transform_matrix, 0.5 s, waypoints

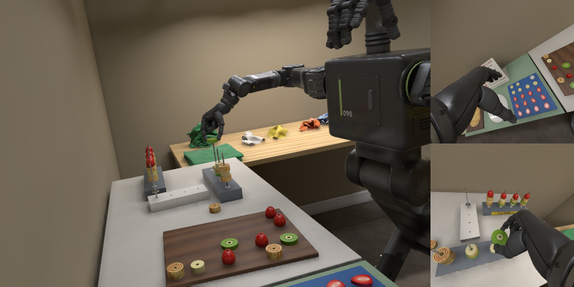R 348 -470 193, 24 29 -93, 77 -64 0, 22, tips 15 21 124, 15 72 126, 6 45 62, -10 42 56, -22 42 51. L 360 327 485, 0 0 -100, -100 1 0, 96, tips 15 12 123, 21 -106 124, 4 -106 125, -13 -107 122, -28 -104 102. Base. Camera 785 761 480, -33 -91 -23, -92 37 -13
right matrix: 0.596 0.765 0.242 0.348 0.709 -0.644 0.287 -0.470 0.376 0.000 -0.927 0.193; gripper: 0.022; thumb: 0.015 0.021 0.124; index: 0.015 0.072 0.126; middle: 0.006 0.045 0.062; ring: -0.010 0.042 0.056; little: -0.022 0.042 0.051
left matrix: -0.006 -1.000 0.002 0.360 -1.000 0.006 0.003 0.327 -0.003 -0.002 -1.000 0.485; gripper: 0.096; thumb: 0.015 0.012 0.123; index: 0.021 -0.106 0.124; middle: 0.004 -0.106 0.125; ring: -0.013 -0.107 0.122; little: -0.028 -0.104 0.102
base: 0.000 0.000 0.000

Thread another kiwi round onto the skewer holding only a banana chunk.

right matrix: 0.596 0.766 0.242 0.348 0.710 -0.643 0.287 -0.469 0.376 0.001 -0.927 0.181; gripper: 0.007; thumb: 0.016 0.032 0.122; index: 0.016 0.060 0.123; ring: -0.011 0.042 0.057; little: -0.021 0.042 0.051
left matrix: -0.006 -1.000 0.000 0.360 -1.000 0.006 0.003 0.327 -0.003 0.000 -1.000 0.484
